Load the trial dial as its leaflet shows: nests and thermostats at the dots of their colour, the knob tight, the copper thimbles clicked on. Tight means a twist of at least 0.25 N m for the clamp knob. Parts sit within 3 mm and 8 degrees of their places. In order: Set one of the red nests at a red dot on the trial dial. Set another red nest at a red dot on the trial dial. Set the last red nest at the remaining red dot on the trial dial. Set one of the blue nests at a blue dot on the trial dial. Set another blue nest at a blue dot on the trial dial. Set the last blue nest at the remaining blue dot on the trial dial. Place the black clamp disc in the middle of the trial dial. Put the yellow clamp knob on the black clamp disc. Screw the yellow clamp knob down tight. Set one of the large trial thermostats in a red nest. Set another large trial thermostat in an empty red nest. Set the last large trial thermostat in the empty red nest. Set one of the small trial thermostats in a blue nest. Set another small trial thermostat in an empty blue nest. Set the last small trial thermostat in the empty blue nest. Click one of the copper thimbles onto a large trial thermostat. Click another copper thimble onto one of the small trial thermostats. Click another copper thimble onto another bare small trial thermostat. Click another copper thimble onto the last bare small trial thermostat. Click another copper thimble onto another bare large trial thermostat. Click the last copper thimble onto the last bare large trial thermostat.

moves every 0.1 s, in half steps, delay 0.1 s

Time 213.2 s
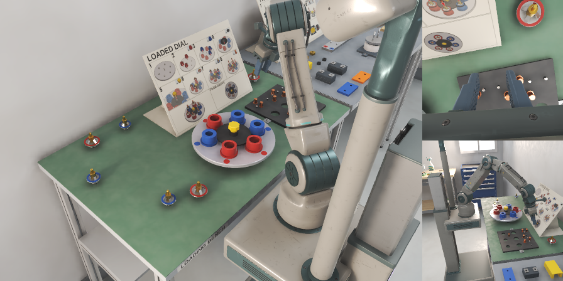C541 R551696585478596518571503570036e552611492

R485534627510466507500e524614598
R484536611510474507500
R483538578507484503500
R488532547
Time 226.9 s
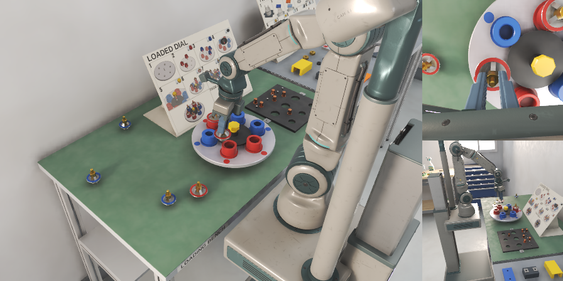C541 R515690481487599507544500590016e574583426

R519514497
hold
hold
R499500502
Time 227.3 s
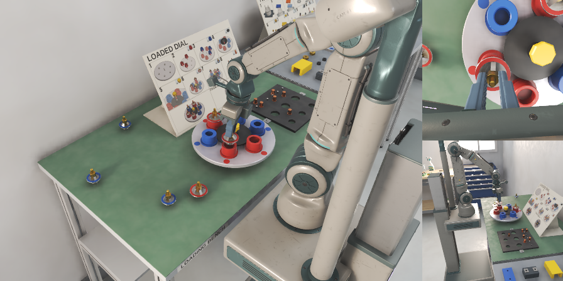C541 R517692481488599507544499590016e574583426

hold
R499504502
R498508499
R498512499
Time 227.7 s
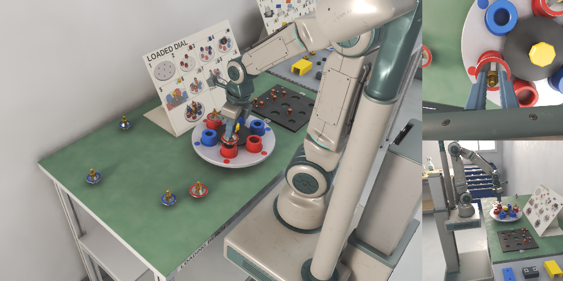C541 R517693481488599507544499590016e573583426

R498510499
R499510502
R500510500
R500512500
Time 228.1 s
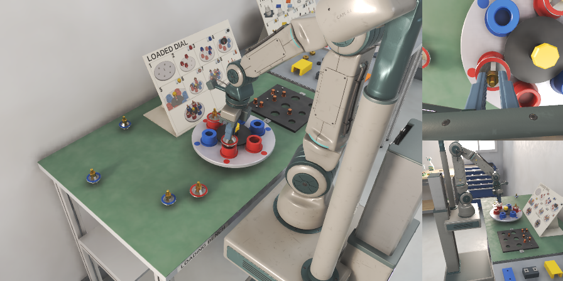C541 R516695481488599506544500590016e571583427

R500510500
R499512502
R499510502
R500512500
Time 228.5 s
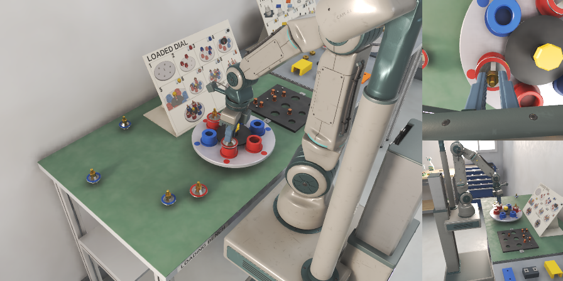C541 R516697481488599506544500590016e569583428

R500510500
R500506500
hold
hold
R500500500
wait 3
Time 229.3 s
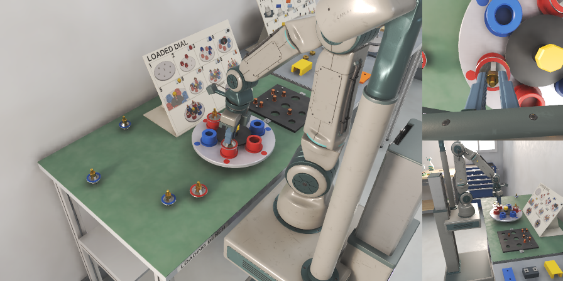C541 R516699481488599507544499590016e569583429

R500500500500500500510
hold
R499502502
hold
hold
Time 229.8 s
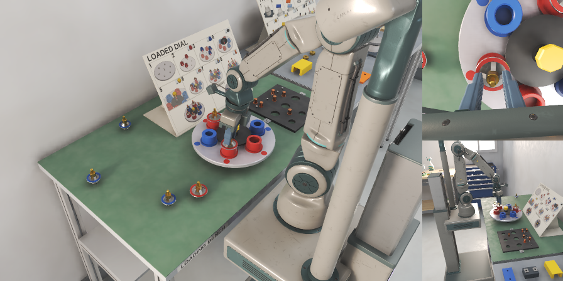C541 R516699481488599507544499590026e568583429

hold
R500480500
R497460497498500499510
R485446476
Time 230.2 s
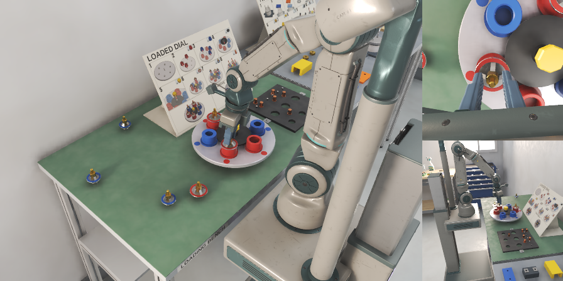C541 R516696481488599507544500590028e571583427

R467452450498500495500
R448482424497500492500
R439516411494500489500
R437544406494500489500
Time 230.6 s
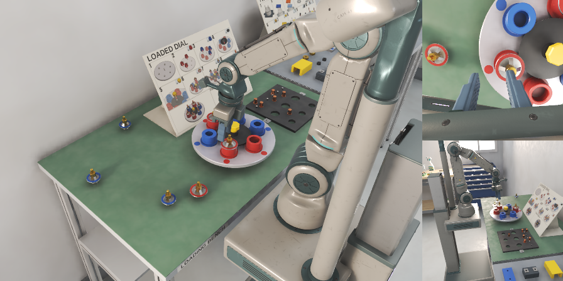C541 R508690470491600505544499590036e572583425

R439554410494500489500
R448556420495500491500
R457554435496498494500
R472546455497498497500
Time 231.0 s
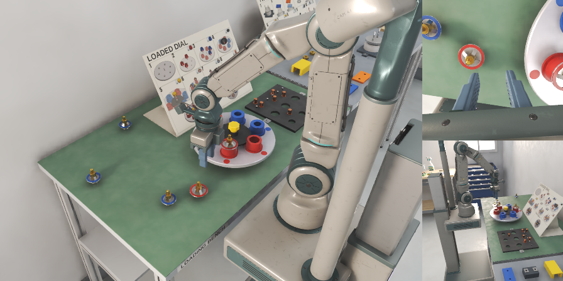C541 R496700452499600501544499590036e557583429

R484534473
R492518488
hold
hold
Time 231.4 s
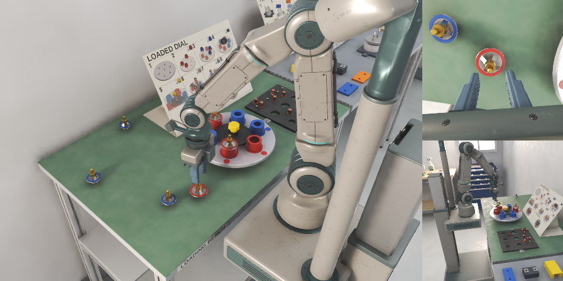C541 R493706447500600500544499590036e551584430

hold
R498524499
R496544498
R496550498
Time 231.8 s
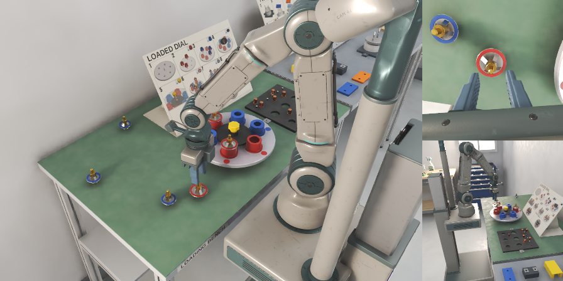C541 R493709447500600500544500590036e547585432

R498536499500500500490
R502520501
hold
hold
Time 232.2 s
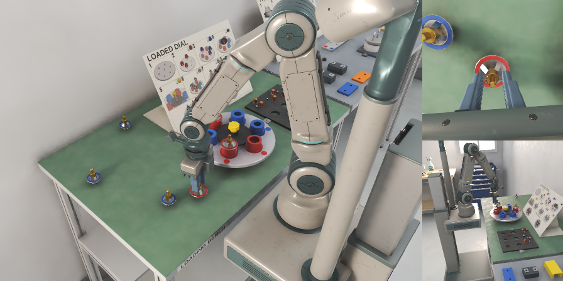C541 R492716447500600500544500590026e542586433

R500500500499500502474
hold
hold
hold
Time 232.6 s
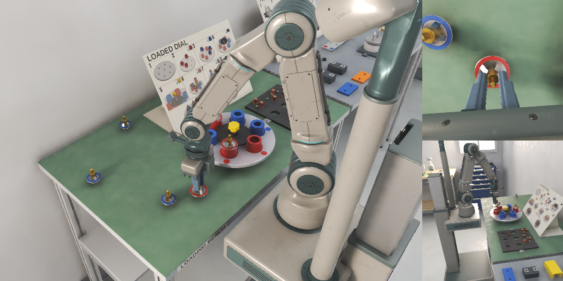C541 R492716447500600500544500590016e543586433

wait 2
R500472500
R503442503
R519406517
R536390533
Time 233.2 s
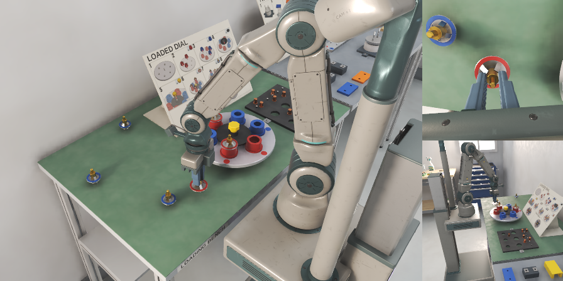C541 R494705448499600500544500590016e553584430

R557392554
R576408571
R591430586
R599450592
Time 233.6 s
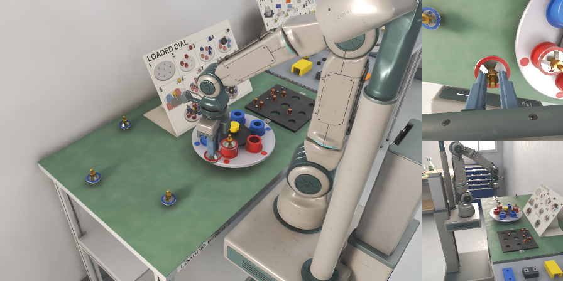C541 R508686462499600500544501590016e575583424

R604472596
R604492596
R596518589
R582538576
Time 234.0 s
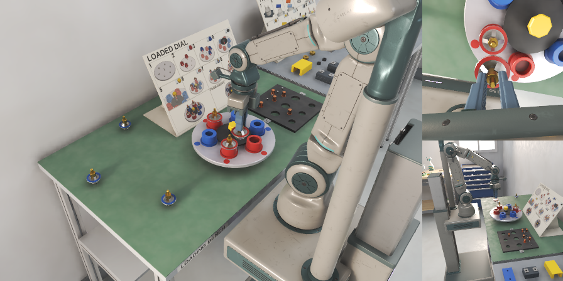C541 R529684480499600500544501590016e580583422

R554548550
R528544526501500498500
R511528509
hold
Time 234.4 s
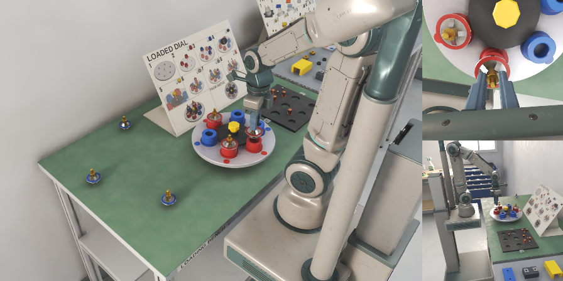C541 R537692487500600500544500590016e574583426

hold
hold
hold
R500504500
R501508498
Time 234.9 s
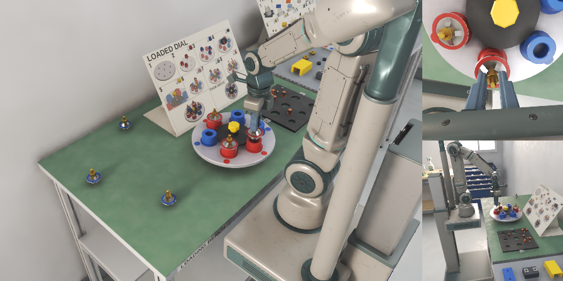C541 R537692487500600500544500590016e574583426

R501512498
R501512498
R500512500
R500510500
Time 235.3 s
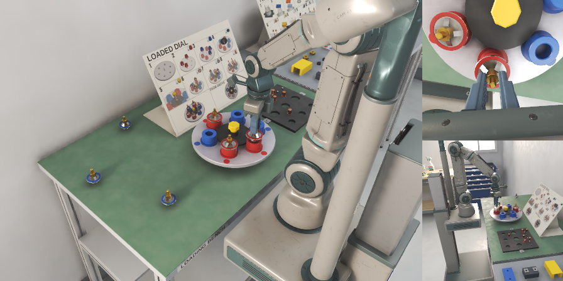C541 R537695487500600500544500590016e573583427

R500510500
R500510500
R498514499
R498512499
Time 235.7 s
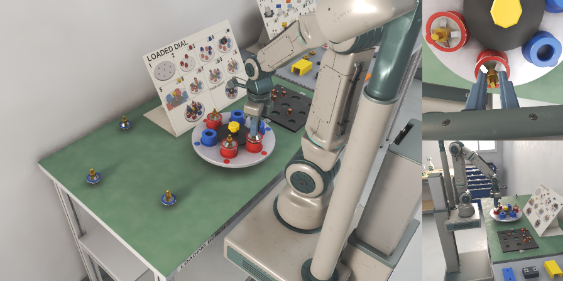C541 R537697487500600500544500590016e571583428

R498510499
R500510500
hold
hold
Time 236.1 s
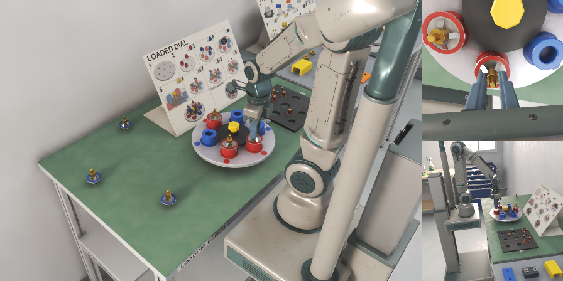C541 R537699487500600500544499590016e570583429

R500502500498502499510
hold
hold
hold
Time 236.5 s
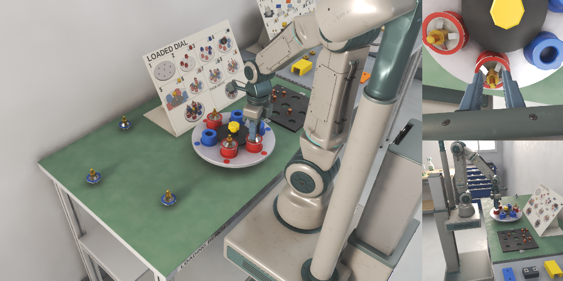C541 R537699487501600500544500590026e569583430

hold
hold
R498476499
R492452494500500500510
R464442473
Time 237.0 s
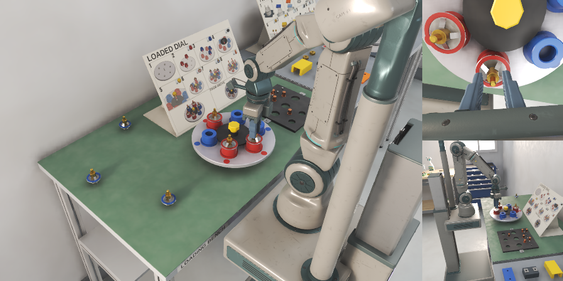C541 R536694487500600500544500590026e573583427

R431450449
R402470430
R392490419
R389508416
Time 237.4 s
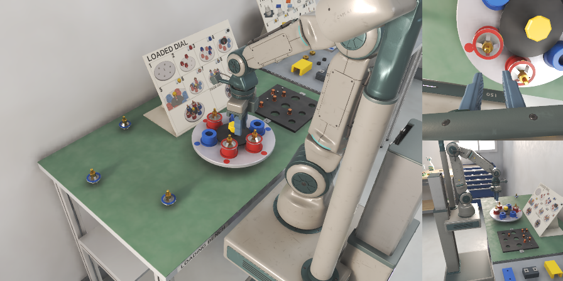C541 R519687474501600500544500590036e575583424

R386516417
R386524417
R388530417499500502500
R390538418
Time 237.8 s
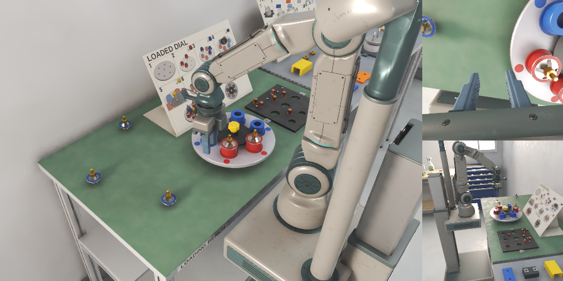C541 R496691457501600500544500590036e561583428

R392544419
R400548425
R415550436
R441548456e425520495
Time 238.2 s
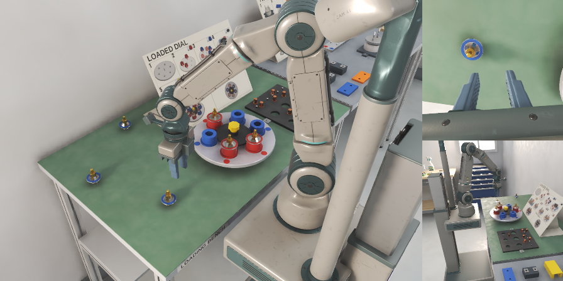C541 R475701442501600500544500590036e542586431

R465542476e448516494
R484524491
R496508498
R500500500502500501500
